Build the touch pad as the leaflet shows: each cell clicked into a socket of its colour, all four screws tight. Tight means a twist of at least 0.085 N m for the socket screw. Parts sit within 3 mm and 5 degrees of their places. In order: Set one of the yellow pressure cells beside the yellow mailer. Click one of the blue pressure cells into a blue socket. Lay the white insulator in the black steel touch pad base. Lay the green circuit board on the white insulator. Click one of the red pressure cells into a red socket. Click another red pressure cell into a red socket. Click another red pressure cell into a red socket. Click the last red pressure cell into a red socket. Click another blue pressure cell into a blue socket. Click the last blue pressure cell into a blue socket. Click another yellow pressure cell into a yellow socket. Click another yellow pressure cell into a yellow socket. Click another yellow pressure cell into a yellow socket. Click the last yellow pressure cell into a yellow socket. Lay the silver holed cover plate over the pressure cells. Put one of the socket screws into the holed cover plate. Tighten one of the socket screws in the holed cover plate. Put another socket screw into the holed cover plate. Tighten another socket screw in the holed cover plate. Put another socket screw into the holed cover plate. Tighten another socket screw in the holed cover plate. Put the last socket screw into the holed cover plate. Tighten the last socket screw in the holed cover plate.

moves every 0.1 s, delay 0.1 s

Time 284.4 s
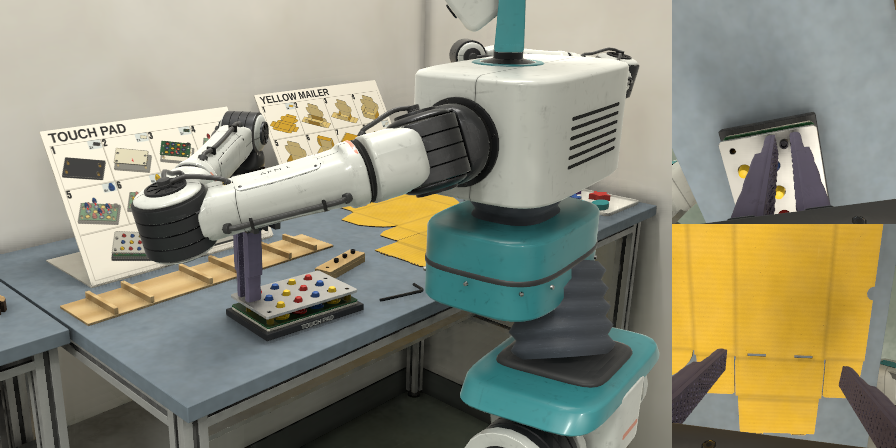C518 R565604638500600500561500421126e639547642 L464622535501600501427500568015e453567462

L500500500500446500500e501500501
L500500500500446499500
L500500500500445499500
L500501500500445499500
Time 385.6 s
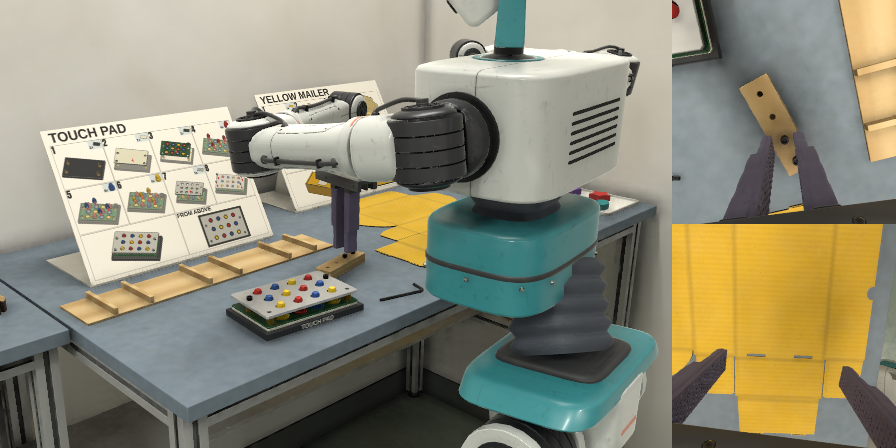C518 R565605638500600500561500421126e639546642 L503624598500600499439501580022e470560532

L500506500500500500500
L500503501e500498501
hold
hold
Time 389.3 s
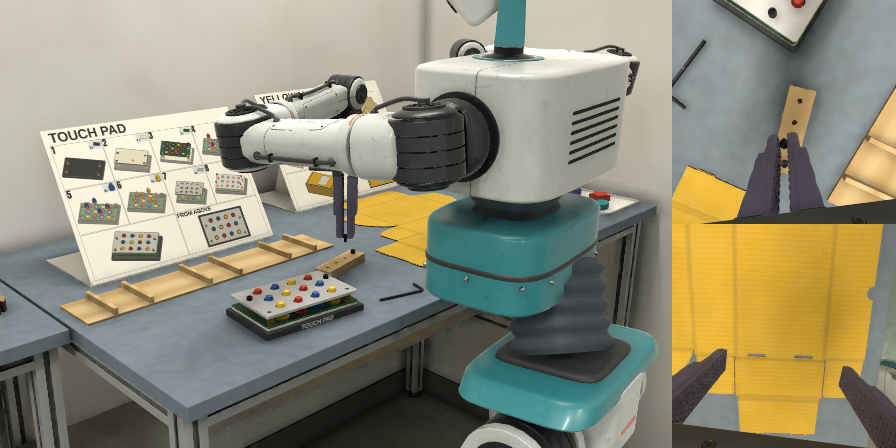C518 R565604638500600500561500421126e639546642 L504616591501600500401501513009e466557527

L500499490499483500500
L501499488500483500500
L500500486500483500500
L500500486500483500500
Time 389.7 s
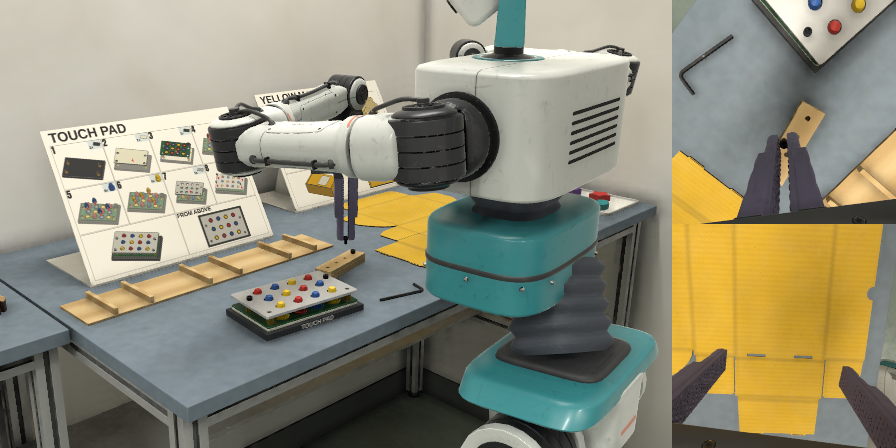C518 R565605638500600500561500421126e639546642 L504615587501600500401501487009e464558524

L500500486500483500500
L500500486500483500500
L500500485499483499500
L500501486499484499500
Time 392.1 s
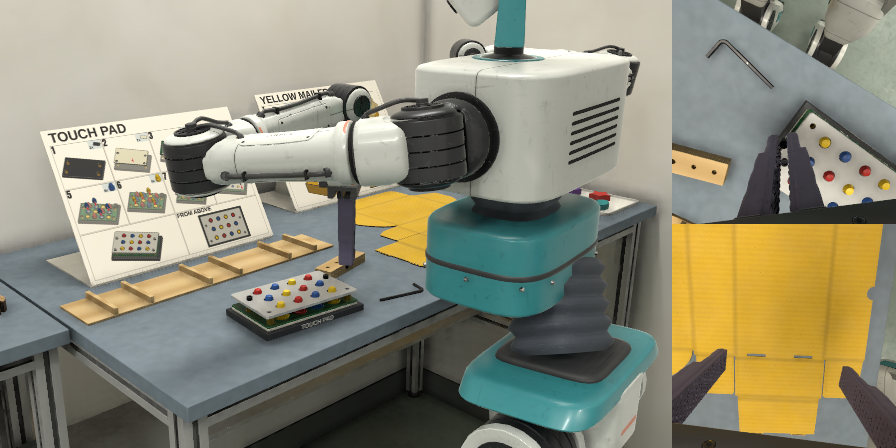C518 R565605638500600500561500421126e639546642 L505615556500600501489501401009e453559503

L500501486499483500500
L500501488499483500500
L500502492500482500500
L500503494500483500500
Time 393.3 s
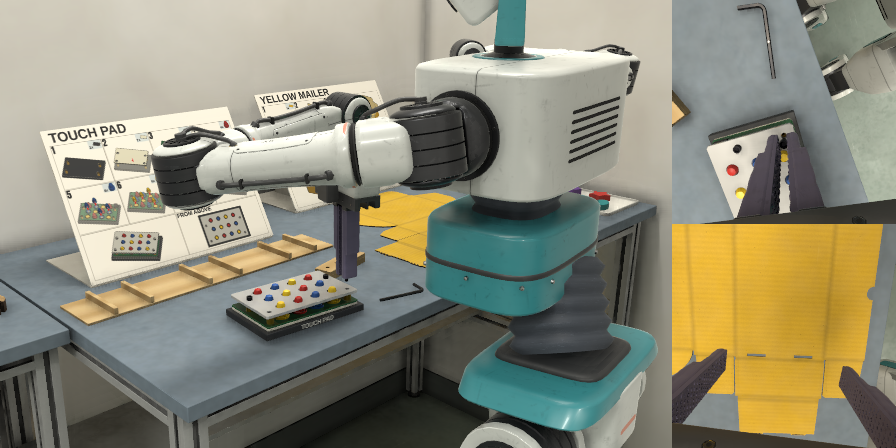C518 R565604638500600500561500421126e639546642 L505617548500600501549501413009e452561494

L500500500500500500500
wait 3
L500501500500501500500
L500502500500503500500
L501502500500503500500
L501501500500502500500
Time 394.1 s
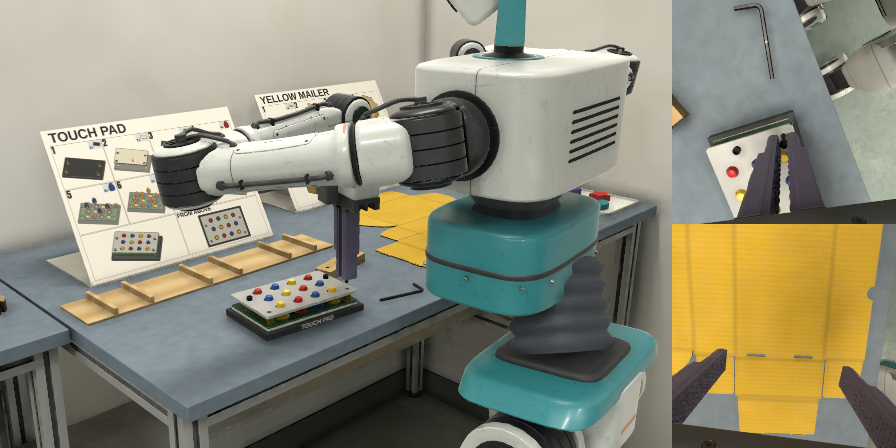C518 R565604638500600500561500421126e639546642 L505618548500600501547501412009e452561494

L501501500500502500500
hold
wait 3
L500501501
L500502501
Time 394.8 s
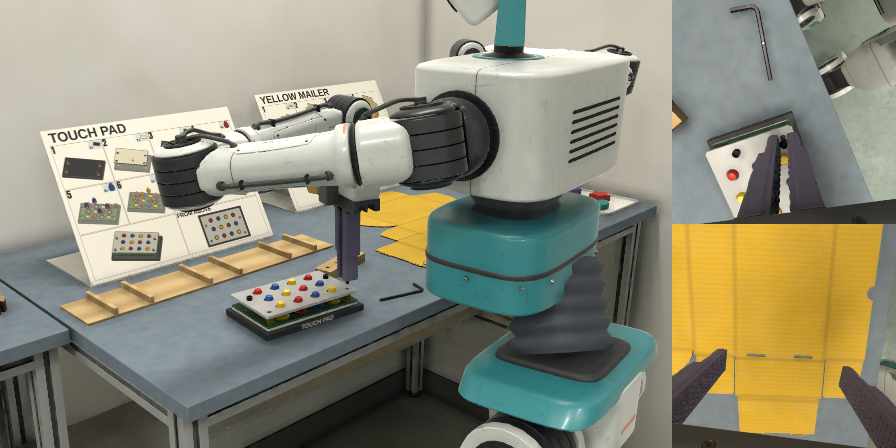C518 R565604638500600500561500421126e639546642 L505618548500600501545501411009e452561494

L500502500
L500503500
L500503501
L500503501
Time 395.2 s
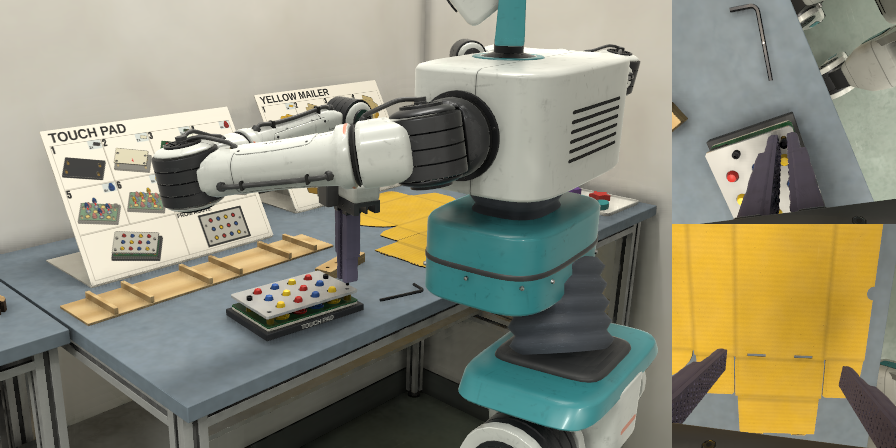C518 R565604638500600500561500421126e639546642 L505619548500600501545501411009e452562494

L500503500
L500503500
L500503500
L500503500
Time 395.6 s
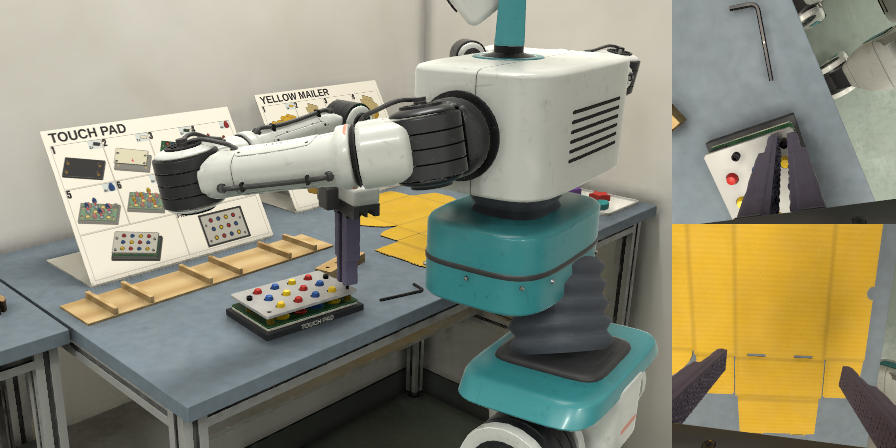C518 R565604638500600500561500421126e639546642 L505621548500600501545501411009e452563494

L500503499
L500503499
L500503500
L500500500
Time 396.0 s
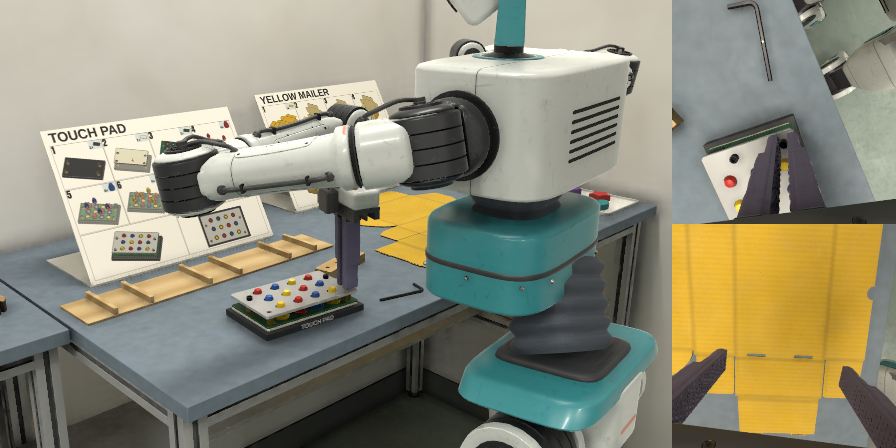C518 R565604638500600500561500421126e639546642 L505622548500600501545501411009e452563494

hold
hold
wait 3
L500500500500512500500
L500500500500525500500
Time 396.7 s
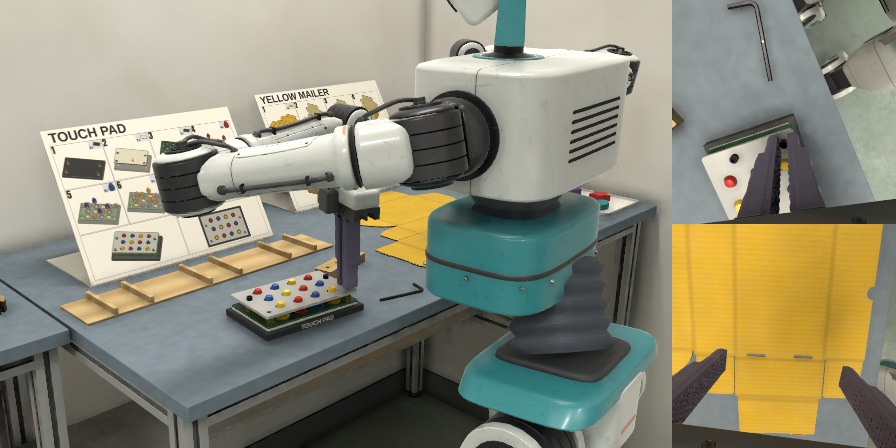C518 R565604638500600500561500421126e639546642 L505622548500600501539501408009e452563494

L500500500500537500500
L500501500500545500500
L500500500500549500500
L500500500500550500500
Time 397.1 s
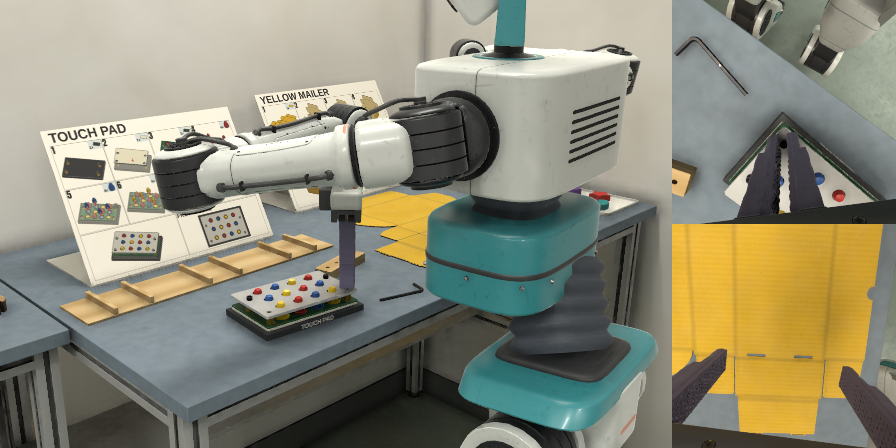C518 R565604638500600500561500421126e639546642 L505622547500600501485501401009e452562494

L500500500500550500500e499493501
L500500500500550500500
L500500500500550500500
L500501500500549500500
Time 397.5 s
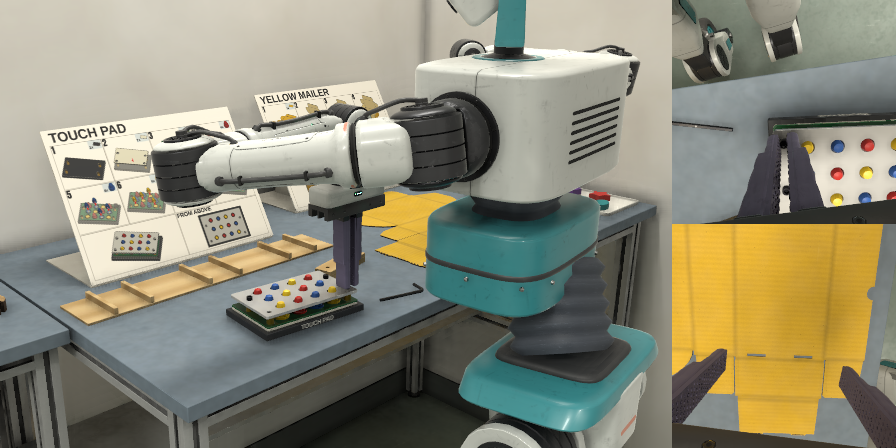C518 R565605638500600500561500421126e639546642 L505622547501600501421501439008e451560494

L500501500500549500500
L500501500500550500500
L500501500500550500500e499493500
L500501500500550500500
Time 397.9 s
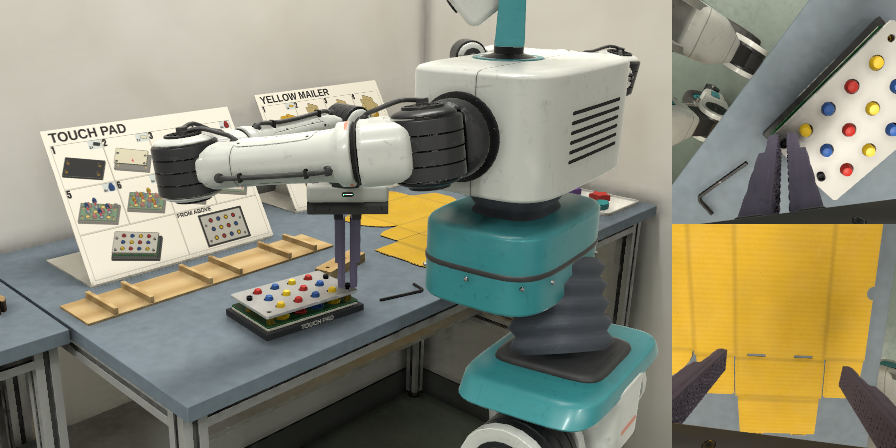C518 R565604638500600500561500421126e639546642 L504622547501600500402501519008e451558494

L500501500500550501500
L500501500500550500500
L500501500500550500500
L500501500501550500500
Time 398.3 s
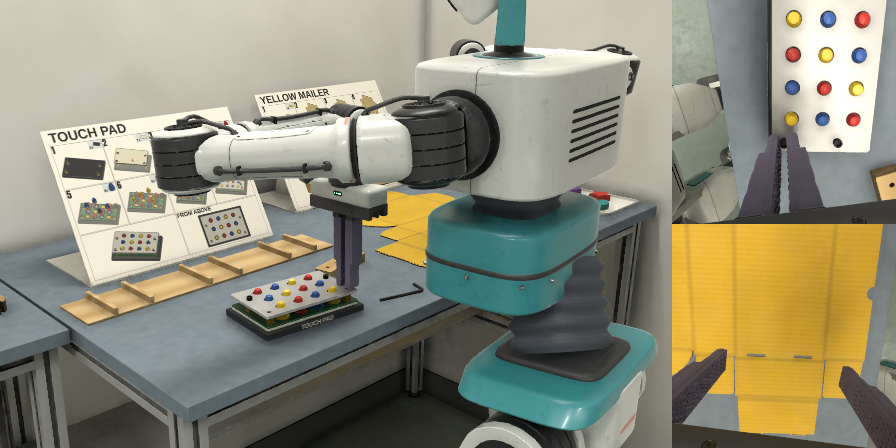C518 R565605638500600500561500421126e639546642 L503622547501600499442501581008e451556495

L499501500501550500500
L499501500500549500500
L499501500500541500500
L500501500500530500507e500495501
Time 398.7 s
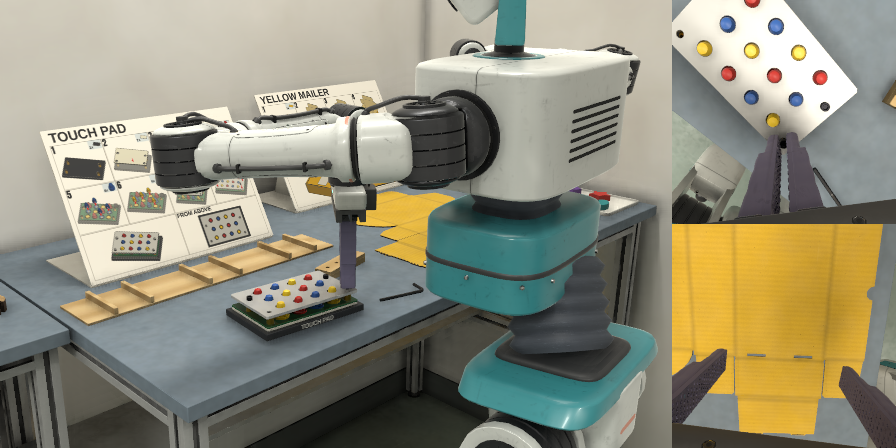C518 R565604638500600500561500421126e639546642 L503622548500600499509501600008e451555494

L500501500500516500500
L500501500500505500500
hold
L500501500500498500500
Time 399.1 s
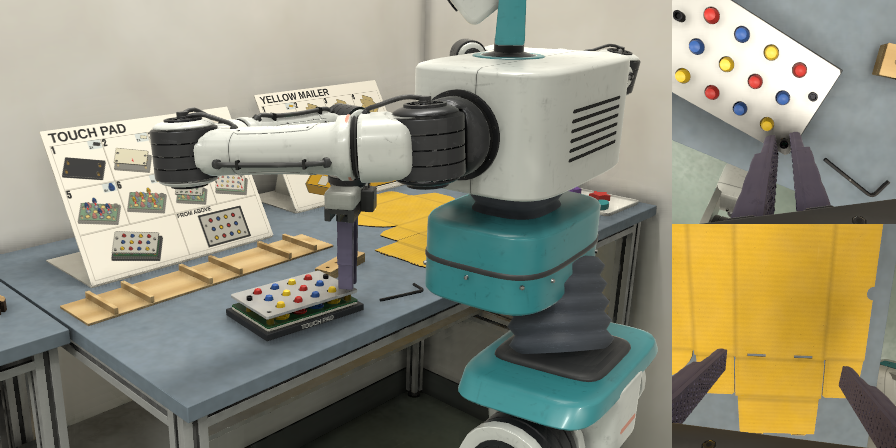C518 R565605638500600500561500421126e639546642 L503622548500600499523501597015e451554495

L500500500500488500500
L499499500500476500500
L499498500500464500500
L500498500500455500500
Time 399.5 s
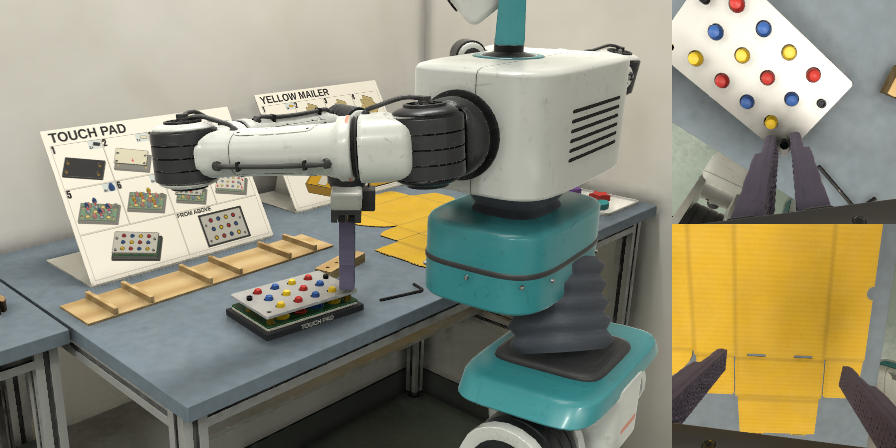C518 R565604638500600500561500421126e639545642 L503621548501600499489501599015e451555494

L501498500500451500500
L500499500500450500500
L500499500500450500500e501500502
L500499500500450500500
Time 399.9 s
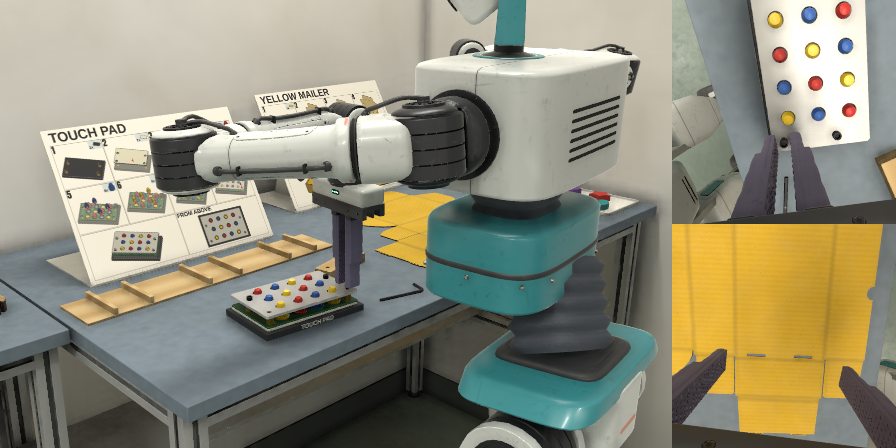C518 R565605638500600500561500421126e639546642 L503621547501600500424501565015e451556494

L501500500500450500500
L501500500499450500500
L500500500499450500500
L499500500500450500500
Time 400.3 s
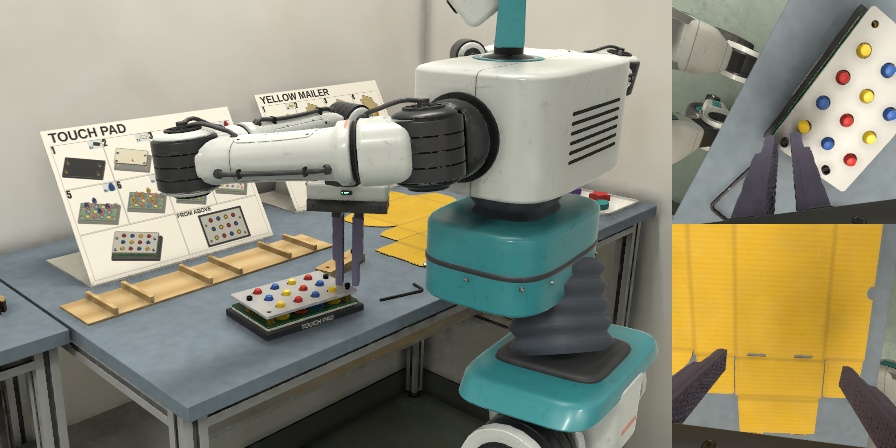C518 R565604638500600500561500421126e639546642 L504621547501600500400501505015e451557495

L500500500500450500500
L500500500500450500500
L500500500500450500500e500501499
L500500500500450500500
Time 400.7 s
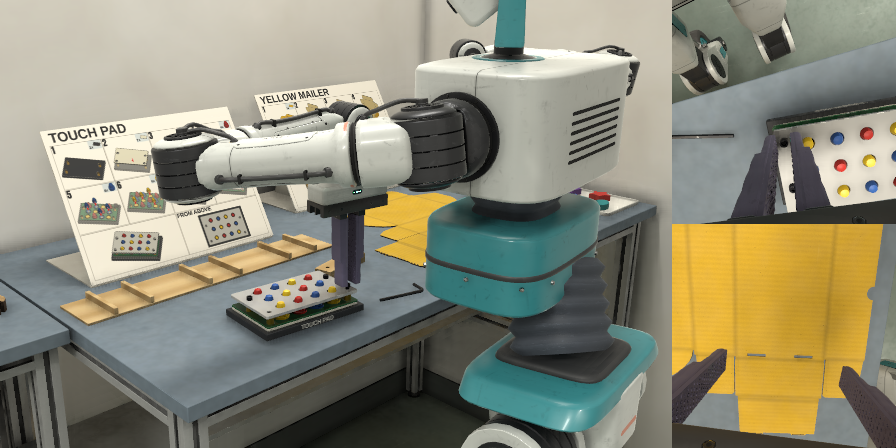C518 R565604638500600500561500421126e639546642 L505621547500600500425501434015e451559495

L500501500500450500500
L500502500500450500500
L500502500500450500500
L500502500500452500500
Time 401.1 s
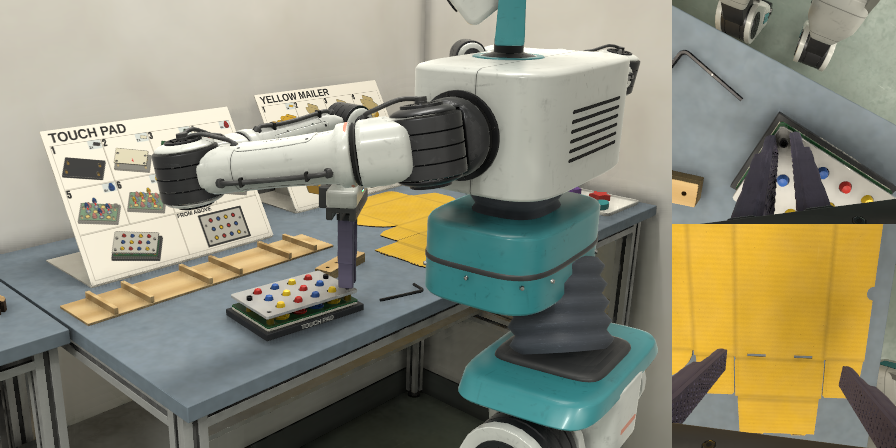C518 R565605638500600500561500421126e639546642 L505621547500600500500500400015e452562494

L500502500500460500500e500502499
L500502500501470500500
L500501500501483500500
hold
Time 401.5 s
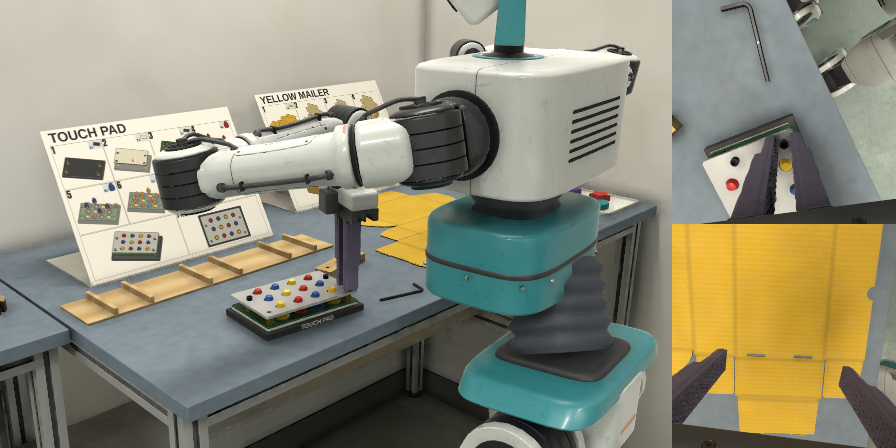C518 R565604638500600500561500421126e639546642 L505622548500600501545501411015e452563494

hold
L500500500499501500496
hold
L500500500500500500500
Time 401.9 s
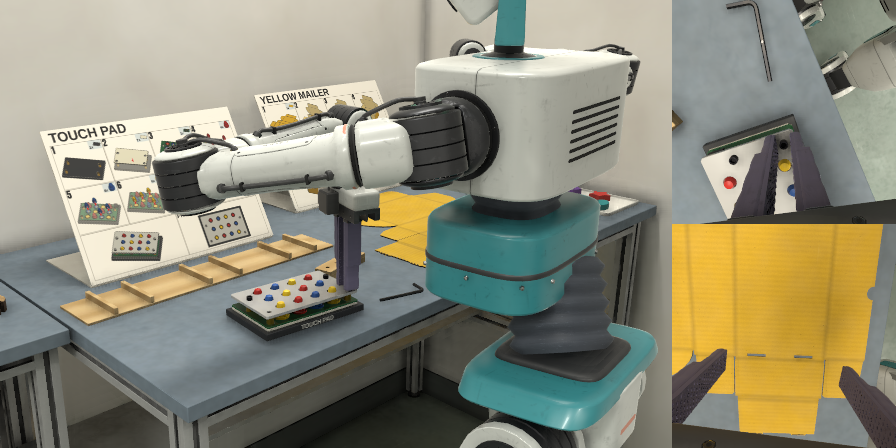C518 R565604638500600500561500421126e639546642 L505622548500600500545500411015e452563494

hold
hold
L500500500500500500497
hold
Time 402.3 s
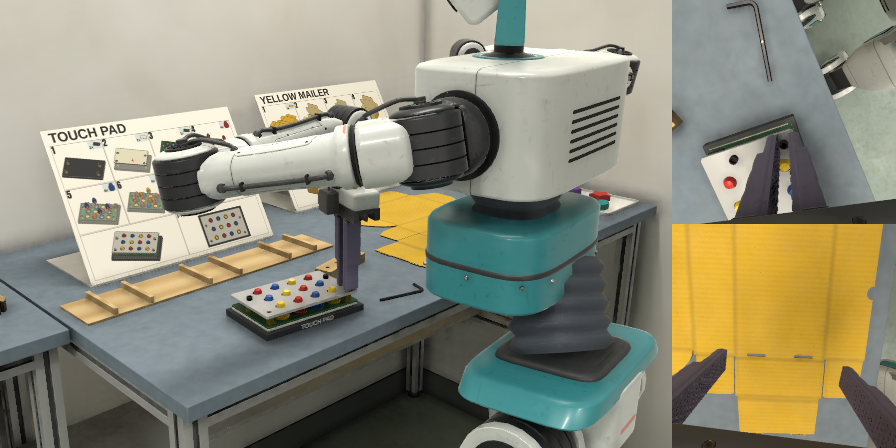C518 R565604638500600500561500421126e639546642 L505622548500600501545501411009e452563494

hold
L500500500500502500500
L500500500500512500497
L500500500500524500500
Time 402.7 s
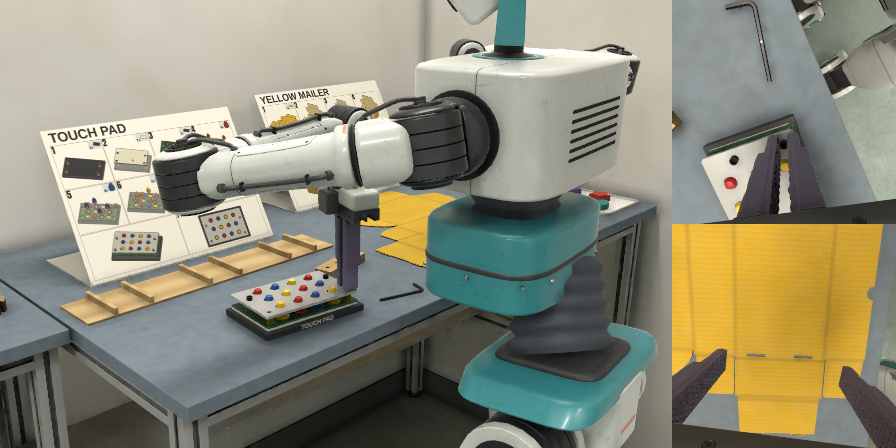C518 R565604638500600500561500421126e639546642 L505622548500600501542501409009e452563494

L500500500500536500500
L500500500500545500500
L500500500500549500500
L500500500500550500500e499493501
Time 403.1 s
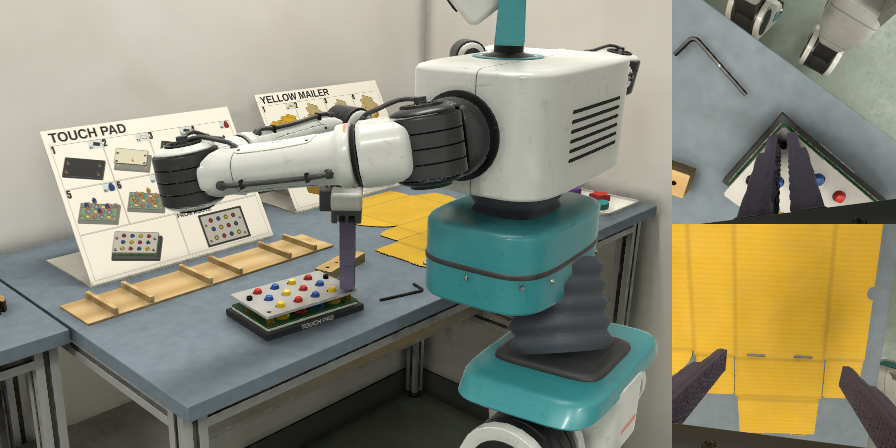C518 R565604638500600500561500421126e639546642 L505622547500600501485501401009e452562494

L500500500500550500500
L500500500500550500500
L500500500500550500500
L500500500500550500500
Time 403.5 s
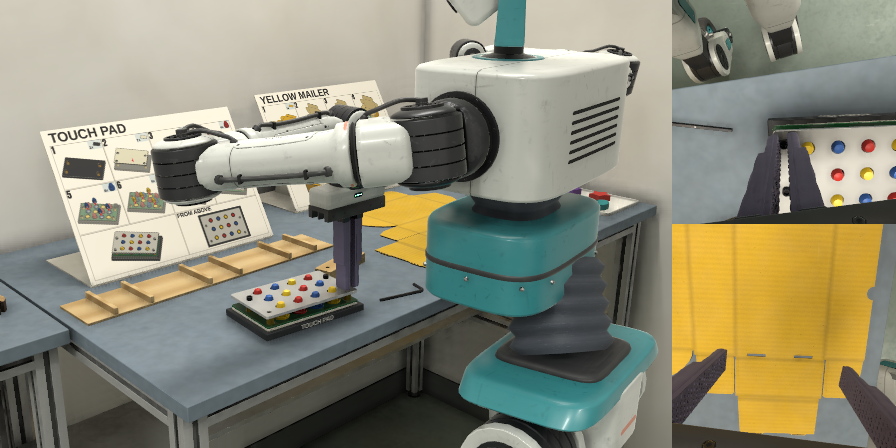C518 R565604638500600500561500421126e639546642 L505622547501600501415501447009e451559494

L500500500500550500500
L500500500500550500500e499493500
L500500500500550500500
L500500500500550500500
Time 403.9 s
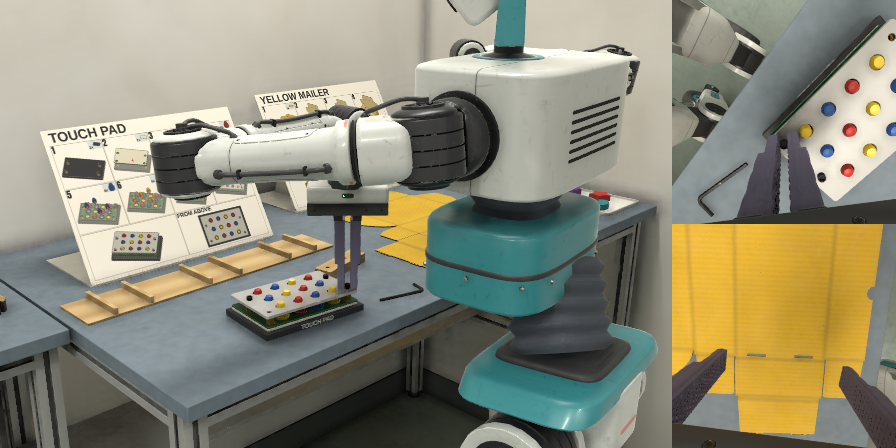C518 R565604638500600500561500421126e639546642 L504622547501600500402501520009e451557494

L500500500500550500500
L500500500500550500500
L500500500500550500500
L500500500500550500500
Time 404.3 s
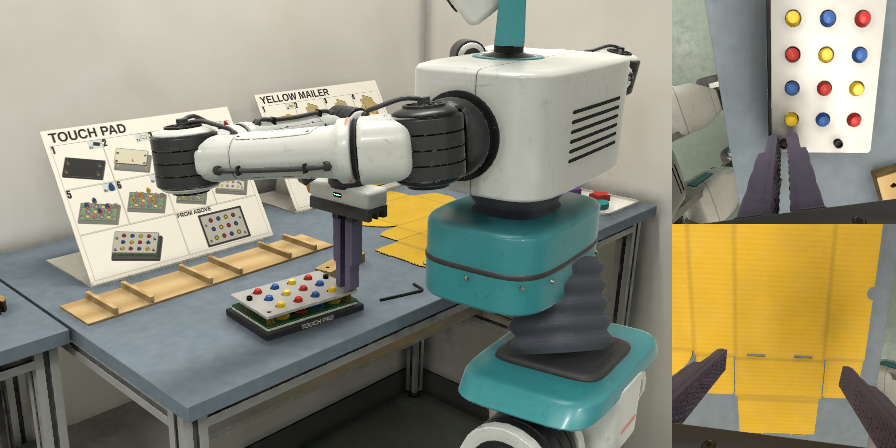C518 R565605638500600500561500421126e639546642 L503622547501600499442501582009e451556495

L500500500500550500500e499493500
L500500500500548500500
L500500500500540500500
L500500500500530500506
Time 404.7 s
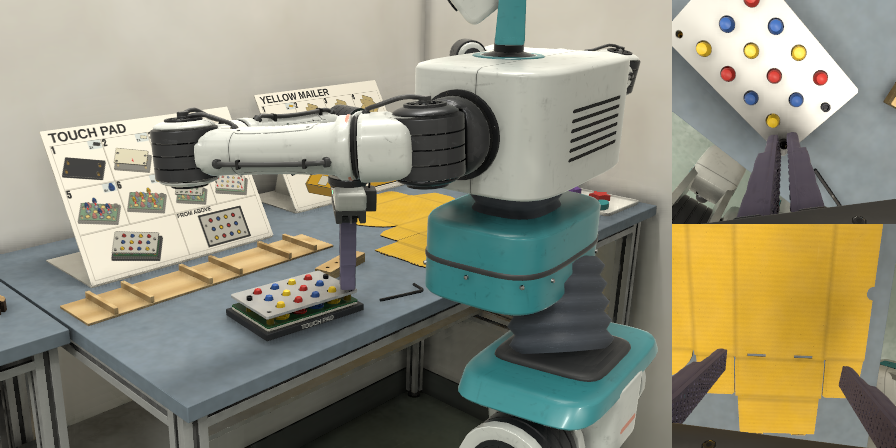C518 R565604638500600500561500421126e639545642 L503622548500600499502501600009e451554495

L500500500500517500500
hold
hold
hold
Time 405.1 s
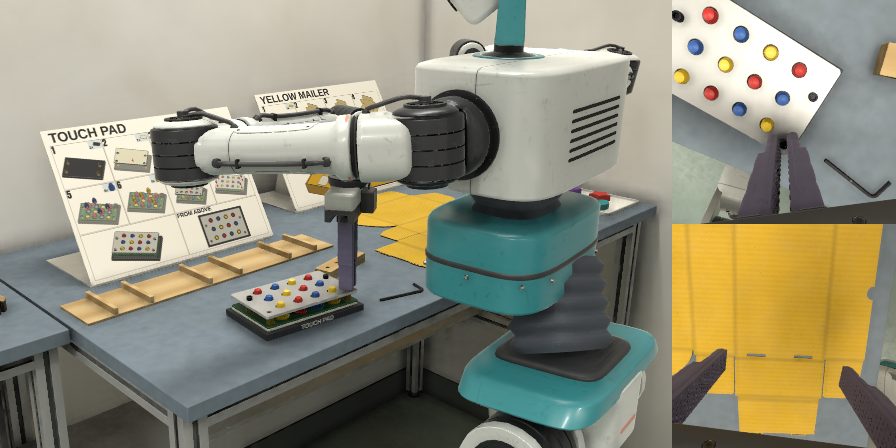C518 R565605638500600500561500421126e639545642 L503622548500600499523501597015e451554495

hold
L500500500500498500500
L500499500500488500500
L500498500500476500500
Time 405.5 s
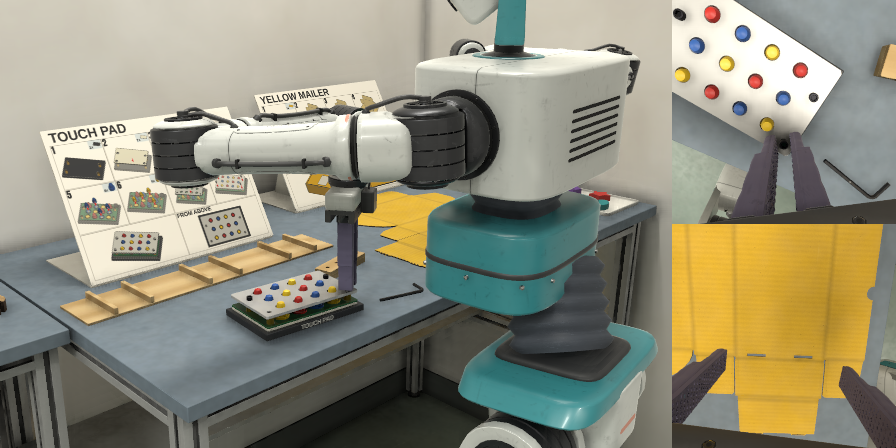C518 R565604638500600500561500421126e639545642 L503622548500600499516501599015e451554495

L500498500500464500500
L500498500500455500500
L500498500500451500500e500499500
L500498500500450500500
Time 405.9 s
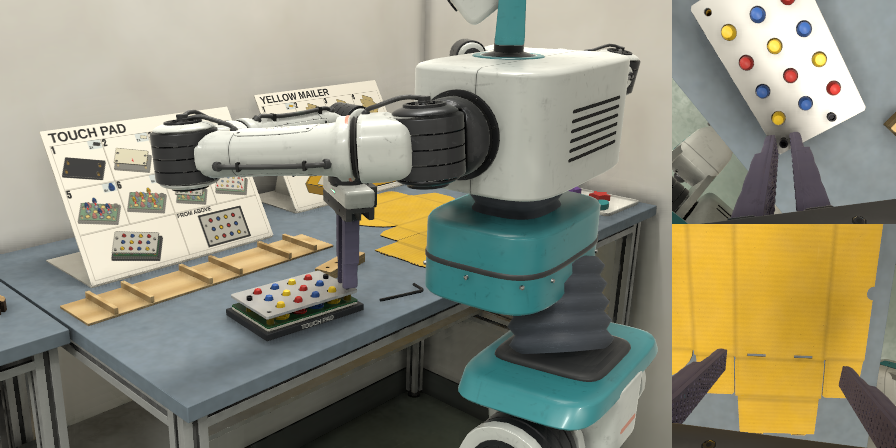C518 R565605638500600500561500421126e639546642 L503621547501600499454501589015e451554495

L500498500500450500500
L500499500500450500500
L500500500500450500500
L500500500500450500500
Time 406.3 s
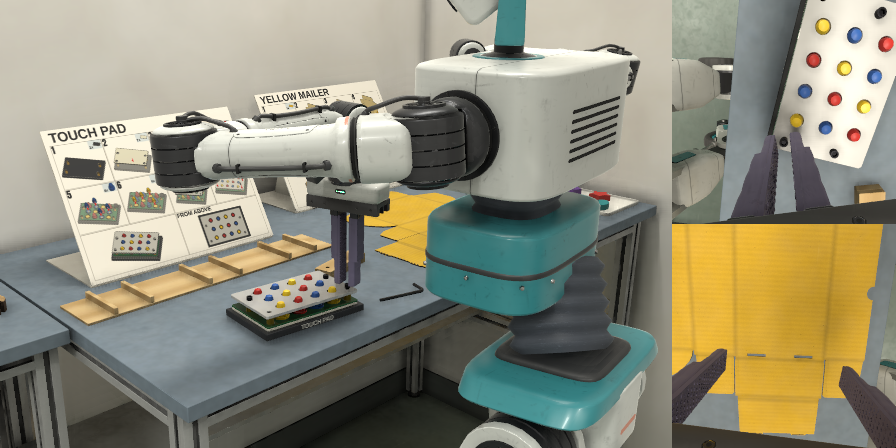C518 R565604638500600500561500421126e639546642 L504621547501600500409501541015e451555495

L500500500500450500500
L500500500500450500500e500500500
L500500500500450500500
L500500500500450500500
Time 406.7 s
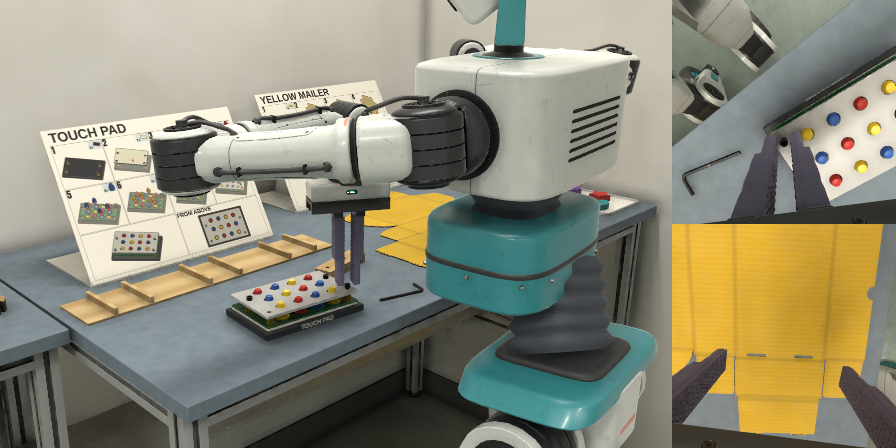C518 R565604638500600500561500421126e639545642 L505620547500600501409501458015e451557495

L500500500500450500500
L500500500500450500500
L500501500500450500500
L500502500500450500500e500502500
